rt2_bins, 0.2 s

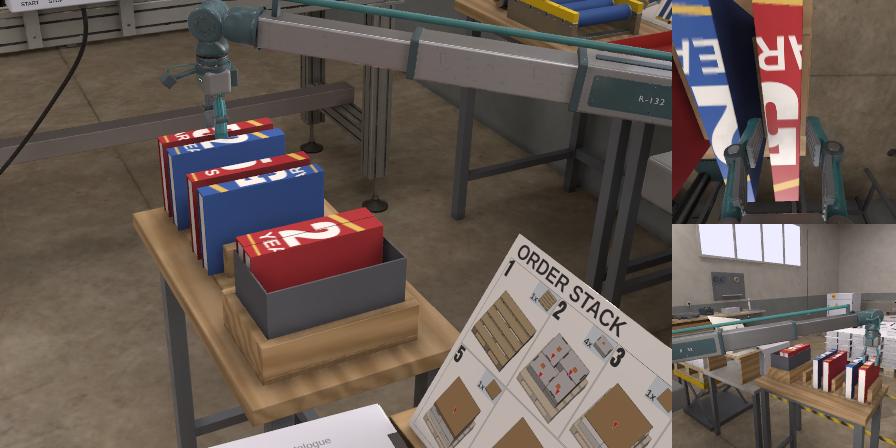R 845 -628 173, 0 0 -100, 0 -100 0, 46. Camera 1401 1028 935, -39 -78 -50, -90 45 1

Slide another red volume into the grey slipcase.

0 128 128 128 128 128 128 231
